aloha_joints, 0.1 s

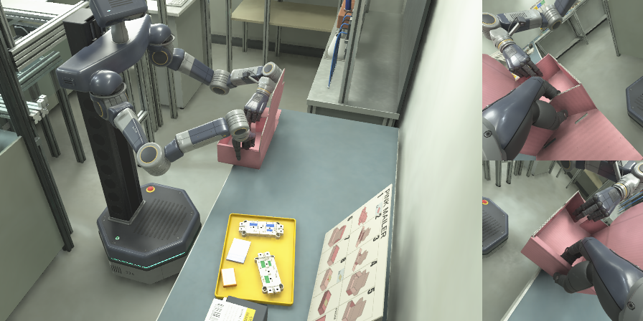R joints 31 78 -62 65 96 -94 -65, 544 -141 899, 4 -7 -100, -12 99 -8, 7, tips 17 33 124, 23 56 125, 6 54 123, -10 43 54, -22 41 51. L joints 20 60 -36 63 88 -105 -64, 508 73 886, -13 -21 -97, 17 96 -23, 0, tips 12 -41 122, 26 -53 126, 6 -56 127, -10 -43 55, -21 -43 50. Torso joints 465. Base. Camera 930 -1376 1954, -23 73 -64, 95 30 0
[0.347, 1.052, -0.635, 1.103, 1.528, -1.827, -1.125, 0.00, 0.012, -0.041, 0.122, 0.026, -0.053, 0.126, 0.006, -0.056, 0.127, -0.010, -0.043, 0.055, -0.021, -0.043, 0.050, 0.547, 1.353, -1.087, 1.137, 1.669, -1.647, -1.131, 0.07, 0.017, 0.033, 0.124, 0.023, 0.056, 0.125, 0.006, 0.054, 0.123, -0.010, 0.043, 0.054, -0.022, 0.041, 0.051, 0.465, 0.000, 0.000, 0.000]

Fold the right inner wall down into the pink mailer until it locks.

[0.346, 1.043, -0.628, 1.082, 1.532, -1.828, -1.127, 0.00, 0.012, -0.039, 0.122, 0.026, -0.056, 0.126, 0.005, -0.059, 0.126, -0.010, -0.042, 0.056, -0.021, -0.042, 0.051, 0.547, 1.385, -1.074, 1.134, 1.697, -1.661, -1.112, 0.12, 0.017, 0.030, 0.124, 0.023, 0.058, 0.124, 0.006, 0.057, 0.123, -0.010, 0.043, 0.054, -0.021, 0.041, 0.051, 0.464, 0.000, 0.000, 0.000]
